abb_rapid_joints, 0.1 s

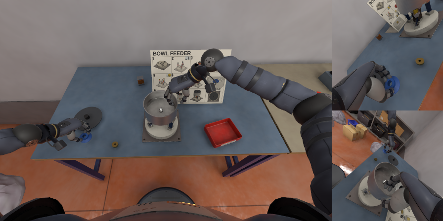R joints 67 35 -73 94 95 -65 -39, 505 -46 200, -1 0 -100, -2 100 0, 28, tips 15 26 124, 24 68 126, 7 69 125, -10 40 66, -22 39 60. L joints 63 88 -103 114 52 -18 24, 403 384 77, 0 0 -100, -92 40 0, 24, tips 15 -27 124, 23 -66 126, 6 -65 125, -10 -43 55, -22 -41 51. Torso joints 799. Base. Head 0 55. Camera 122 1 680, 57 0 -82, 0 -100 0
T_ROB_R: MoveAbsJ [67.4,34.5,-73.0,93.7,94.6,-65.1,-39.4], vmax, fine, tool0;
T_ROB_R: g_MoveTo 27.7;
T_ROB_R: Set_thumb [15.0,25.7,124.2];
T_ROB_R: Set_index [23.6,68.2,125.5];
T_ROB_R: Set_middle [6.6,68.6,125.2];
T_ROB_R: Set_ring [-9.6,40.4,66.1];
T_ROB_R: Set_little [-21.6,38.9,59.7];
T_ROB_L: MoveAbsJ [62.8,88.1,-103.5,113.7,52.4,-17.9,23.7], vmax, fine, tool0;
T_ROB_L: g_MoveTo 23.6;
T_ROB_L: Set_thumb [14.9,-26.9,123.9];
T_ROB_L: Set_index [23.3,-66.4,125.5];
T_ROB_L: Set_middle [6.0,-64.5,124.6];
T_ROB_L: Set_ring [-9.7,-43.3,55.5];
T_ROB_L: Set_little [-21.9,-41.4,50.9];
Set_torso [799.0];
Set_base [0.0,0.0,0.0];
Set_head [-0.1,54.9];

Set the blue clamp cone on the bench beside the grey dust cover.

T_ROB_R: MoveAbsJ [66.2,34.5,-73.2,93.4,93.9,-64.0,-40.6], vmax, fine, tool0;
T_ROB_R: g_MoveTo 27.6;
T_ROB_R: Set_thumb [15.2,25.7,124.3];
T_ROB_R: Set_index [23.6,68.4,125.5];
T_ROB_R: Set_middle [6.6,68.8,125.5];
T_ROB_R: Set_ring [-9.6,40.4,66.2];
T_ROB_R: Set_little [-21.4,39.0,60.1];
T_ROB_L: MoveAbsJ [59.9,87.4,-105.8,106.8,59.8,-10.4,14.3], vmax, fine, tool0;
T_ROB_L: g_MoveTo 8.7;
T_ROB_L: Set_thumb [16.2,-43.3,119.2];
T_ROB_L: Set_index [22.1,-57.3,123.2];
T_ROB_L: Set_middle [5.5,-58.2,122.7];
T_ROB_L: Set_ring [-9.8,-43.5,55.3];
T_ROB_L: Set_little [-21.5,-41.4,50.9];
